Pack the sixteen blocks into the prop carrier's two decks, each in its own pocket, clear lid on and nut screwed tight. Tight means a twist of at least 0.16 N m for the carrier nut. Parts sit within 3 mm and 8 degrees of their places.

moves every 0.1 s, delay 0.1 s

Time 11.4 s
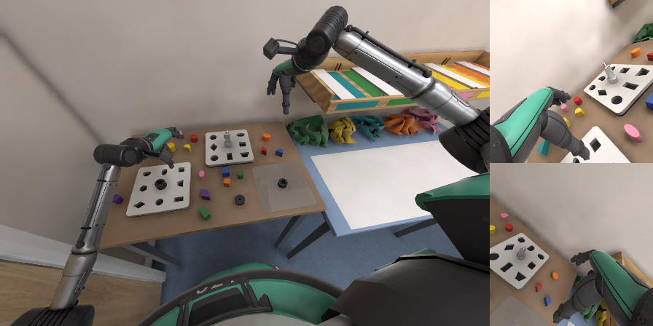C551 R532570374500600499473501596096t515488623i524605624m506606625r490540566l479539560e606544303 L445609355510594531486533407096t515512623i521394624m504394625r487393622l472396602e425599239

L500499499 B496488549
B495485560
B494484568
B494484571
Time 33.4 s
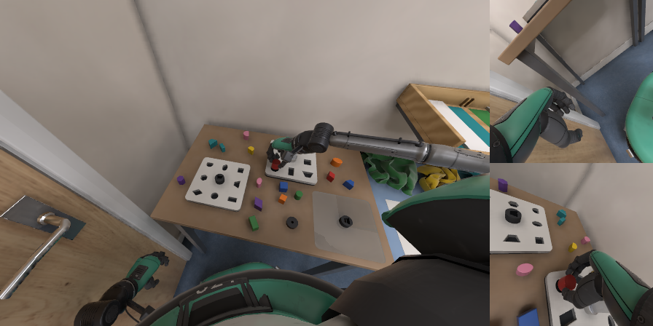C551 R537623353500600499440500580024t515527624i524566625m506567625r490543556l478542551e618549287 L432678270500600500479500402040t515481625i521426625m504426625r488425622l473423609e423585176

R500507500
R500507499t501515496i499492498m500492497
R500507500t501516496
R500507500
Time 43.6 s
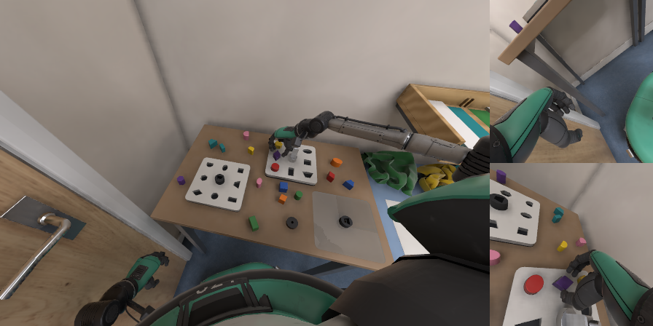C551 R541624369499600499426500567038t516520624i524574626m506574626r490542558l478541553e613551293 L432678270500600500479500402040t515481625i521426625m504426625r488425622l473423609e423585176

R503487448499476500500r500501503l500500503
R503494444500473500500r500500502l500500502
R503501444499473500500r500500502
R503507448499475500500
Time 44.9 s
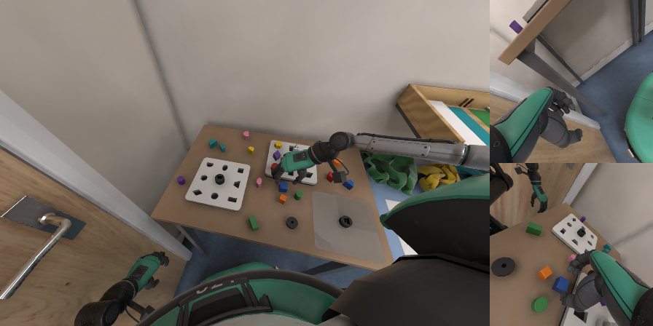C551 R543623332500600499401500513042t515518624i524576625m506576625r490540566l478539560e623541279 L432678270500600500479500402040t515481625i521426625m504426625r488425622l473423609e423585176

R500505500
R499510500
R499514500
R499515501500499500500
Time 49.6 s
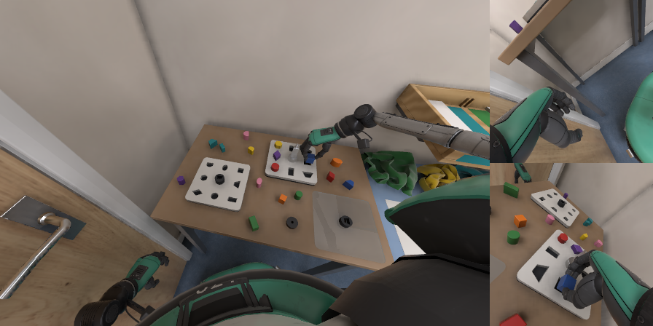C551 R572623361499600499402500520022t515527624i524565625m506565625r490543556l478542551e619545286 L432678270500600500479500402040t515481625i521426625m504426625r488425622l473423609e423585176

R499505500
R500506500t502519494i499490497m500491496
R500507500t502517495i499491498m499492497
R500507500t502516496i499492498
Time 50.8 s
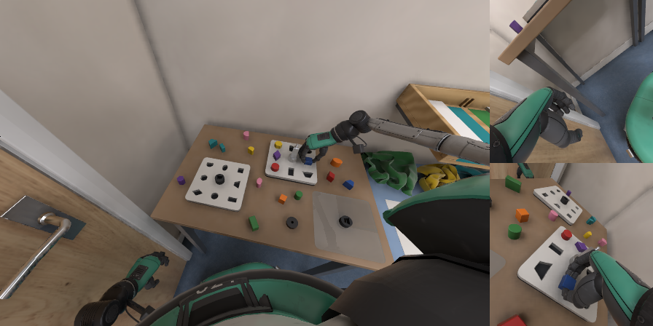C551 R572629362499600499402500519023t515526624i524565625m506565625r490543556l478542551e618548287 L432678270500600500479500402040t515481625i521426625m504426625r488425622l473423609e423585176

Rt501509498i499496499m500496499
Rt500503500i500498500m500499500
R500500500500501500500t500499500i500501500m500501500
R500500500500500500500t500499500i500501500m500501500
Rt500498500i500502500m500502500
Rt500498500i500503500m500503500
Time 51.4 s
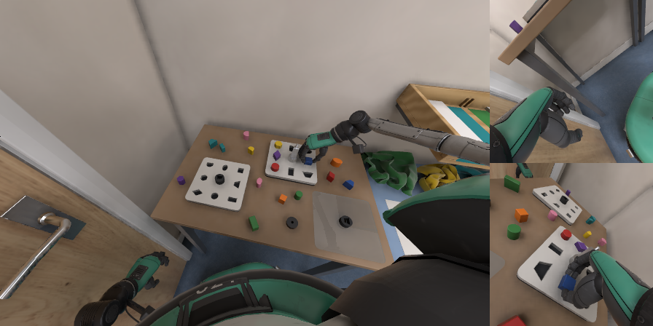C551 R572629362499600499402500519027t515525625i524567626m506566626r490543556l478542551e618548287 L432678270500600500479500402040t515481625i521426625m504426625r488425622l473423609e423585176

R500499500t500496500i500505500m500505500r500499501l500499501
R500494500t500498500r500499502
R500488500m500503500r500498506l501498505
R500482500r500499504l501499504
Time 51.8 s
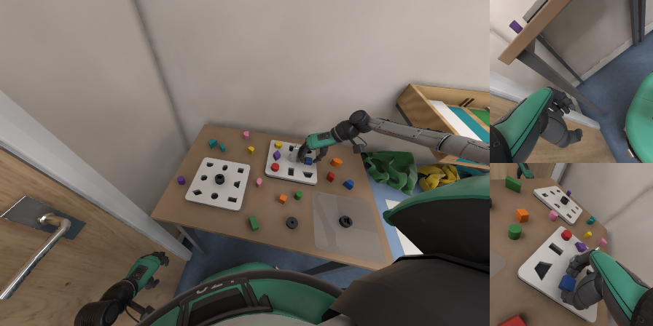C551 R572628361499600499402500519034t515522625i524571626m506571626r490542557l478541552e618548287 L432678270500600500479500402040t515481625i521426625m504426625r488425622l473423609e423585176

R500481500
R499487500m500501500r500498503l501499503
Rr500498503
Rr500499503
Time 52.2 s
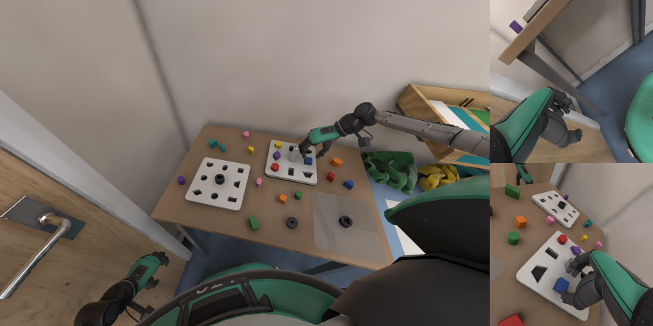C551 R572622362499600499402500519035t515522625i524572626m506572626r490541561l479539556e619545286 L432678270500600500479500402040t515481625i521426625m504426625r488425622l473423609e423585176

Rr500500502l500500502
hold
Rr500501501
Rr500501501e500507498
Re500512496
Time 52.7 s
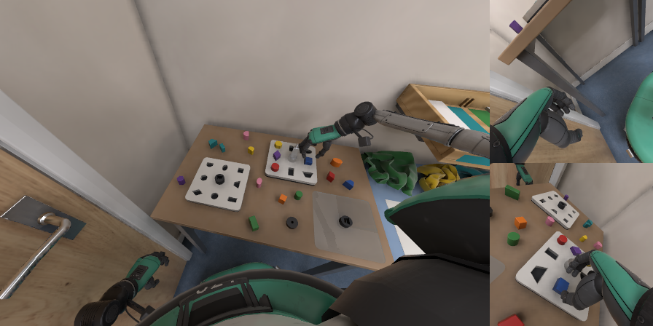C551 R572622362499600499402500519035t515522625i524572626m506572626r490539565l479539559e619545286 L432678270500600500479500402040t515481625i521426625m504426625r488425622l473423609e423585176

Re499513497
R499499501500499500500e498512497
Re498512497
Re498514496
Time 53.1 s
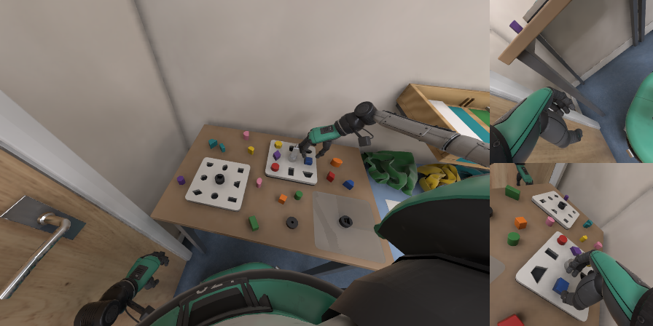C551 R572622362499600499402500518035t515522625i524572626m506572626r490540566l479539559e619550284 L432678270500600500479500402040t515481625i521426625m504426625r488425622l473423609e423585176

Re497516495
Re496518495
Re495520495
Re493523495
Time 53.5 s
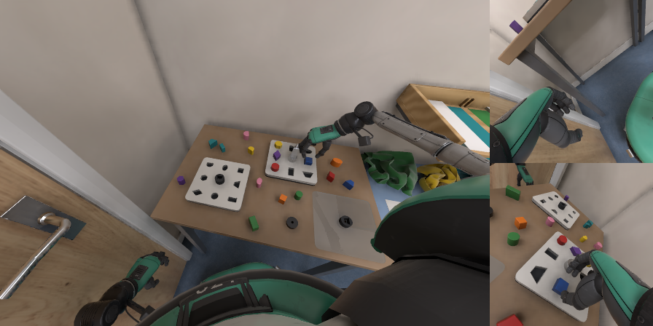C551 R572622362499600499402500518035t515522625i524572626m506572626r490540566l479539559e617557282 L432678270500600500479500402040t515481625i521426625m504426625r488425622l473423609e423585176

Re491523495
Re493516497
hold
hold
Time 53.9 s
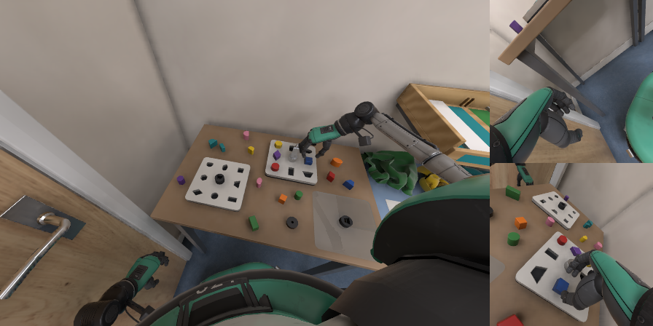C551 R572621362499600499402499518035t515522625i524572626m506572626r490540566l479539559e614566281 L432678270500600500479500402040t515481625i521426625m504426625r488425622l473423609e423585176

hold
R506493500500510500500
R513488500500522500500
R518488500500530499500
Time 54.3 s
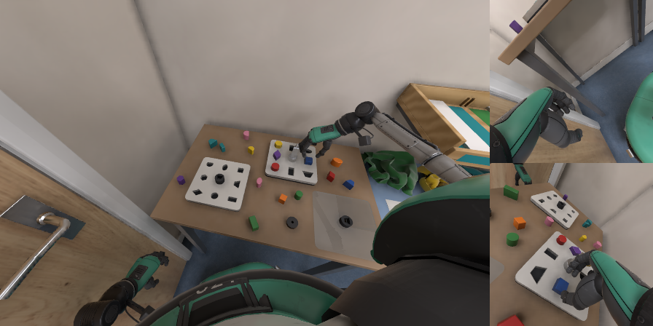C551 R573620361499600499403500524035t515522625i524572626m506572626r490540566l479539559e616565279 L432678270500600500479500402040t515481625i521426625m504426625r488425622l473423609e423585175

R519492500501533500500e519476476
R519494501501534500500e515481476
R519496501500535500500e510491477
R519499501500536500500e505501478
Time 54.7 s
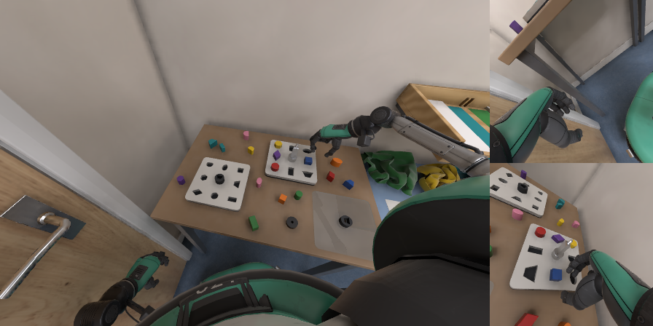C551 R581617362500600499425501566035t515522625i524572626m506572626r490540566l479539559e623555269 L432678270500600500479500402040t515481625i521426625m504426625r488425622l473423609e423585176

R520500501500536500500e502506480
R521500501500536500500e500509484
R521502500500536500500e499511486
R521503500500536500500
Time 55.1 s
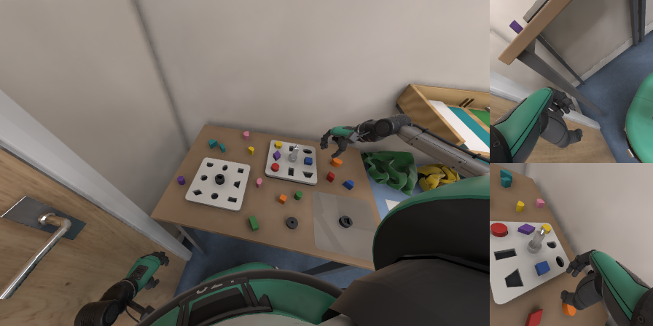C551 R590616362500600499470501595035t515522625i524572626m506572626r490540566l479539559e625557261 L432678270500600500479500402040t515481625i521426625m504426625r488425622l473423609e423585176

R521504501500536500500
R521506501499535499500
R519509500499533499500
R515513500500526499500
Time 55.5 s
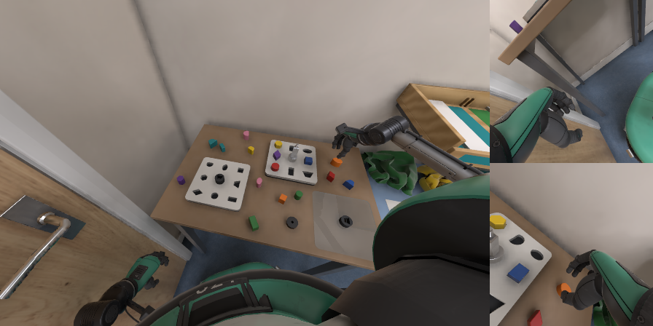C551 R599618363499600500522501597035t515522625i524572626m506572626r490540566l479539559e623562259 L432678270500600500479500402040t515481625i521426625m504426625r488425622l473423609e423585176

R510516500500517500500
R505511500499509500500
hold
R500501500
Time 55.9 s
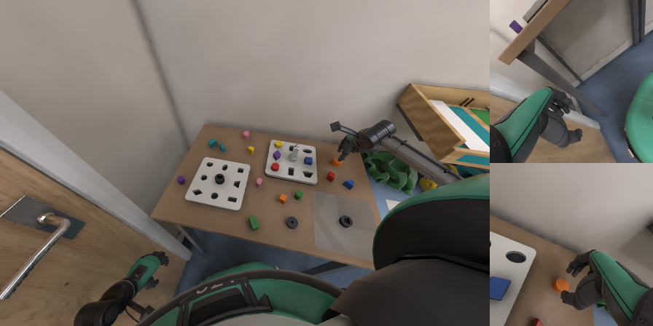C551 R604623363499600500549501587035t515522625i524572626m506572626r490540566l479539559e621566261 L432678270500600500479500402040t515481625i521426625m504426625r488425622l473423609e423585176

hold
hold
hold
hold
R500505499500501500500t500497500i500503500m500503500e500499501
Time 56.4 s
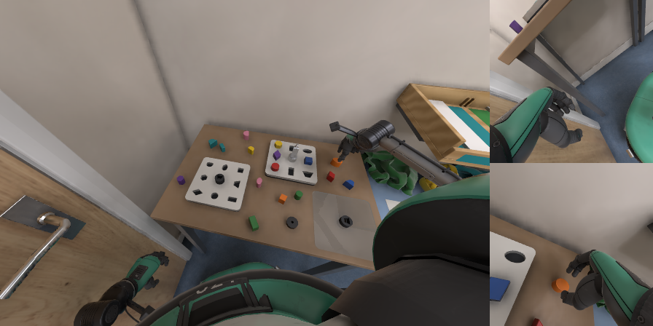C551 R604623363499600499549501587035t515522625i524572626m506572626r490540566l479539559e621566261 L432678270500600500479500402040t515481625i521426625m504426625r488425622l473423609e423585176

R500510499500502500500e499501501
R500514499500502500500e498504501
R500515500
R500512500
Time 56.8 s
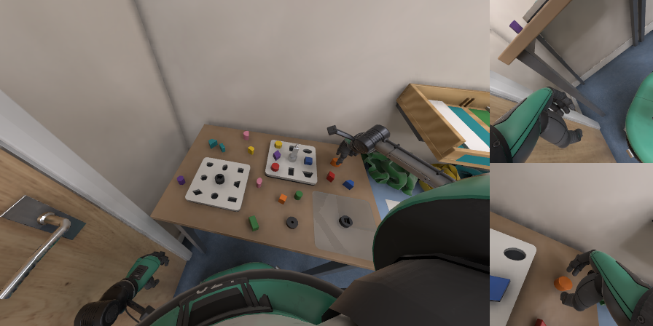C551 R604628362499600499551501586041t514519625i524575626m506575626r490540566l479539559e620567261 L432678270500600500479500402040t515481625i521426625m504426625r488425622l473423609e423585176

R500508500
R500505500
R500502500
hold
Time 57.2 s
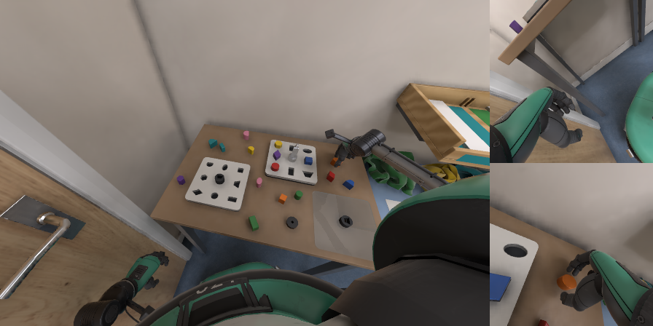C551 R604631363499600499551501586041t514519625i524575626m506575626r490540566l479539559e619568261 L432678270500600500479500402040t515481625i521426625m504426625r488425622l473423609e423585176

hold
hold
R500499500500501500500t501507500i500493500m500494500
Rt501512500i500488500m500488500
Rt501507499i499496499m500497499
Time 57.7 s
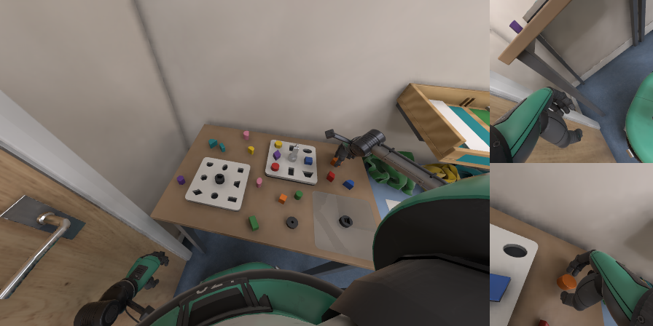C551 R604631362499600499552501586035t515522625i524572626m506572626r490540566l479539559e619569261 L432678270500600500479500402040t515481625i521426625m504426625r488425622l473423609e423585176

R500500500500499500500t502521494i499490497m500490496r500500498l500501498
Rt500502500i500497500m500496500r500500501l500501500
Rt500509498i499493499m500493499r500500499
Rt502525491i498485496m499486495r500501498l501500498
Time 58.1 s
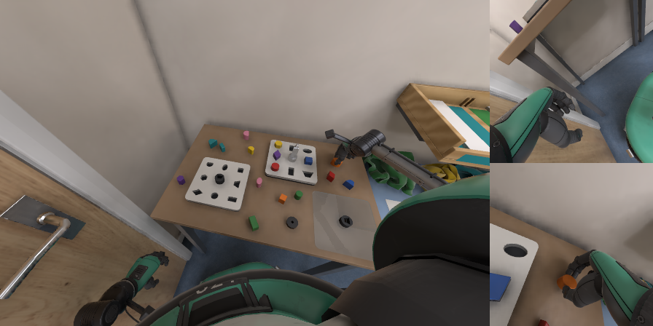C551 R604631363499600499551501586021t516529624i524565625m506566625r490540565l478540559e619569261 L432678270500600500479500402040t515481625i521426625m504426625r488425622l473423609e423585176

Rt505541479i497480492m499481490r500500497
R499499500t504537482i498482493m499483492r500500497
R498495501t504536483i497481493m499482492r500500497l500500498
R494482503500498500500t503532486i497483494m500483493l500500498
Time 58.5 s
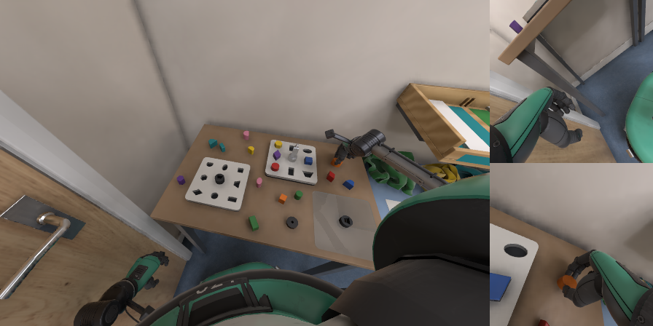C551 R604631362499600499551501586017t516532624i524564625m506565625r490540562l479540556e619568261 L432678270500600500479500402040t515481625i521426625m504426625r488425622l473423609e423585176

R487470507500496500500t503528488i497485495m500485494r500500497l500501498
R471470515500491500500t502523491i498487496m501488495l501501498
R456476524500487500500t501519494i499489497m500490496r500501497l500501498
R449487528500485500500t501516495i499491497m500491497l500501498
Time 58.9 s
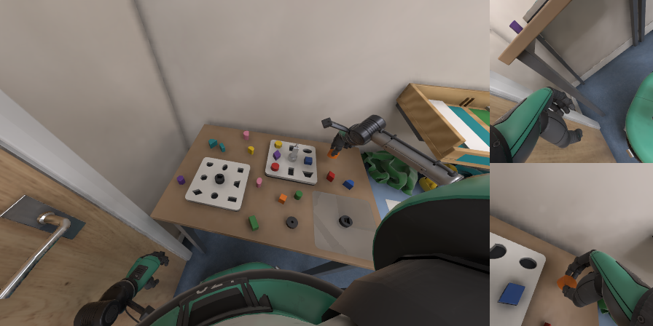C551 R595620368499600499542501591018t516531624i524564625m506565625r490540559l479540554e620566266 L432678270500600500479500402040t515481625i521426625m504426625r488425622l473423609e423585176

R451498527500485500500t500513496i499492498m500492497r500501498l500500498
R464510519500489500500t500511497i498494498m500494498r500501498l500501498
R479516510501494500500t501513496
R491513504501497501500t501517495i498492498m500492497r500501499
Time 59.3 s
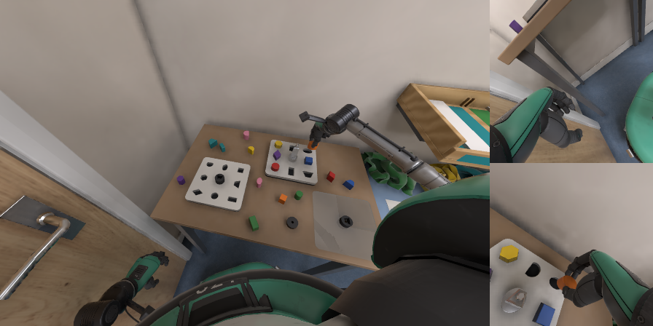C551 R577620377500600499525501597019t515530624i524564625m506565625r490542557l478541551e613570278 L432678270500600500479500402040t515481625i521426625m504426625r488425622l473423609e423585175

Rt502520493i499491497m500490496r499501499
R500501500t502522493i499489497m499489496
hold
hold
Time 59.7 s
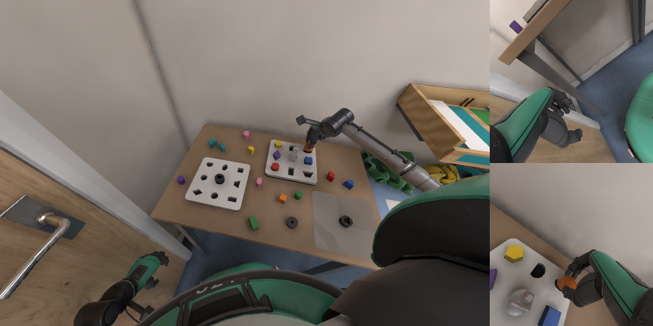C551 R576623378499600499523501597018t516530624i524563625m506565625r490543556l478542551e611573279 L432678270500600500479500402040t515481625i521426625m504426625r488425622l473423609e423585176

Rt502520493i498490497
Rt502518494i498491497m500490496
Rt501516495m500491497
Rt501515495i498492497m500492497
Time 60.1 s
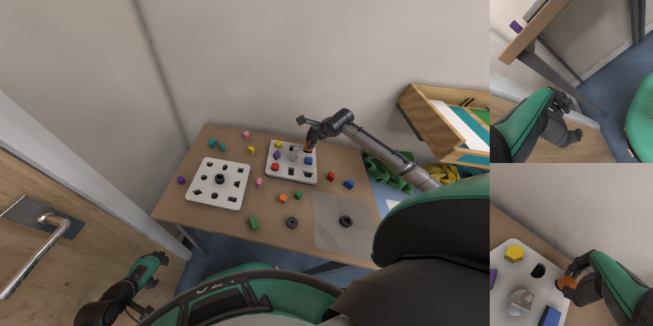C551 R576623378499600499523501597019t516530624i524564625m506565625r490543556l478542551e611573278 L432678270500600500479500402040t515481625i521426625m504426625r488425622l473423609e423585176

Ri499492498
R500500500
R501502501501499500500t502519494i499491497m500491496
R501504501501498500500t502520494i498490497m500490496
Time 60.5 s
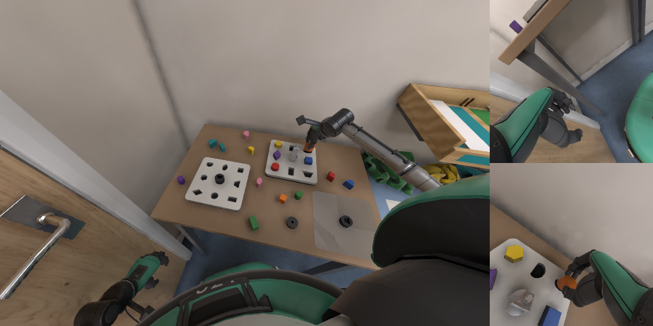C551 R576623378499600500523501597019t516530624i524564625m506565625r490543556l478542551e611573278 L432678270500600500479500402040t515481625i521426625m504426625r488425622l473423609e423585176

R501505501t502519494i498491497
R500505500500499500500
R500506500
R500507500
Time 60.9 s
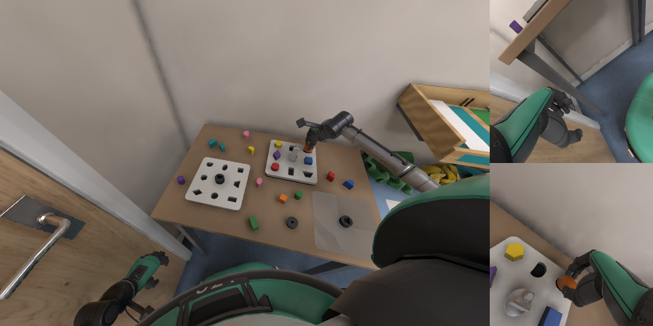C551 R576625378499600500521500598019t516530624i523563625m506565625r490543556l478542551e611573278 L432678270500600500479500402040t515481625i521426625m504426625r488425622l473423609e423585176

R500507500
R500507500
R500505499
hold
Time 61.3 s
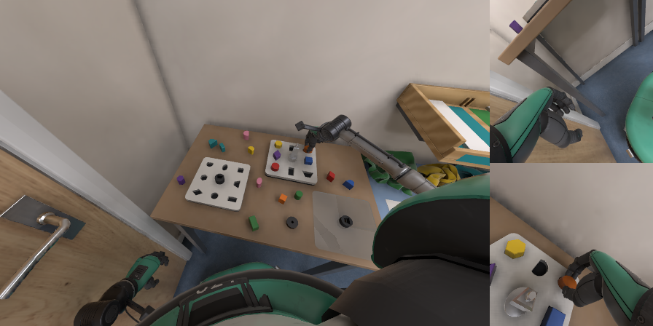C551 R576629378499600500521500598019t516530624i523563625m506565625r490543556l478542551e610574278 L432678270500600500479500402040t515481625i521426625m504426625r488425622l473423609e423585176

hold
R500500500500501500500t501514496i499493498m500493498
Rt500505499i500498499m500498499
Rt500499500i500501500m500501500
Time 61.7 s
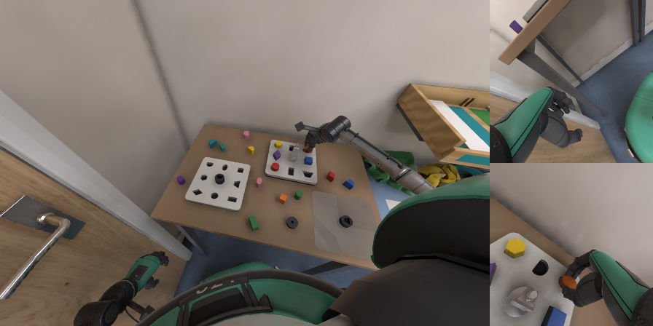C551 R576629378499600500522500598019t516530624i523564625m506565625r490543556l478542551e610574278 L432678270500600500479500402040t515481625i521426625m504426625r488425622l473423609e423585176

R500499500500499500500t500499500i500501500m500501500
Rt500498500i500502500m500502500
R500497500t500498500i500502500m500502500
R499482499t500494500i500506500m500505500r500499501l500499501
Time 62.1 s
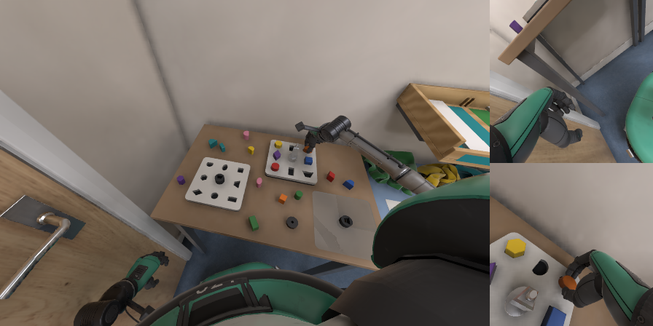C551 R576629378499600500521500598024t516528624i524566625m506567625r490543556l478542551e610574278 L432678270500600500479500402040t515481625i521426625m504426625r488425622l473423609e423585176

R498465498500499500500r501497503
R493452492500494500500r500498506l501498505
R487449484500487500500l501499503
R479455473500480500500r500500503l501499506
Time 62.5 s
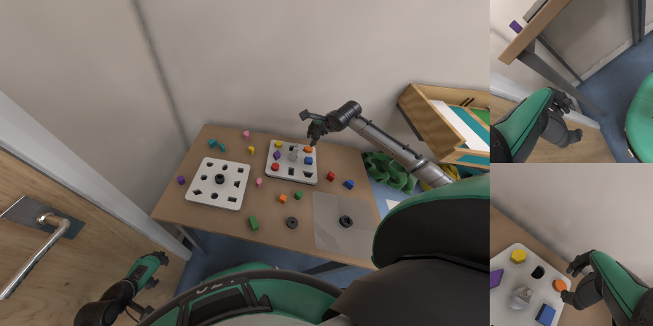C551 R574613376499600501515499599034t515522624i524571625m506571625r490540560l478540554e614569278 L432678270500600500479500402040t515481625i521426625m504426625r488425622l473423609e423585175

R473465464499474500500r500501504
R468477458499469500500l500499504
R465487455499466500500r500501503l500500502
R464495453499465500500r500500502
